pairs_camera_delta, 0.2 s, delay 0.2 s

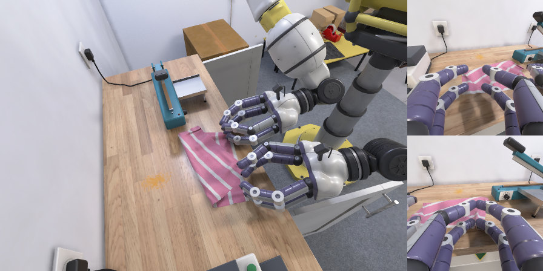R 90 -22 712, -92 36 13, -21 -77 60, 0, tips 30 -6 235, 29 12 235, -29 12 235, -29 -11 235. L 128 123 576, -94 20 27, 0 -80 60, 36, tips 29 31 235, 29 -31 234, -29 -31 234, -29 31 235. Camera 1469, -8 -60 -79

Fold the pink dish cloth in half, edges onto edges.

R: position x=+0 y=+0 z=+0 rotation rx=+0.0 ry=+0.0 rz=+0.1 thumb thumb_x=+0 thumb_y=+29 thumb_z=-16 index index_x=+0 index_y=-43 index_z=-25 middle middle_x=+0 middle_y=-44 middle_z=-25 ring ring_x=+0 ring_y=+44 ring_z=-25 | L: position x=+0 y=+2 z=-2 rotation rx=+0.0 ry=-2.0 rz=-0.7 grip=-1 thumb thumb_x=+0 thumb_y=+0 thumb_z=+0 index index_x=+0 index_y=+1 index_z=+0 middle middle_x=+0 middle_y=+0 middle_z=+0 ring ring_x=+0 ring_y=+0 ring_z=+0
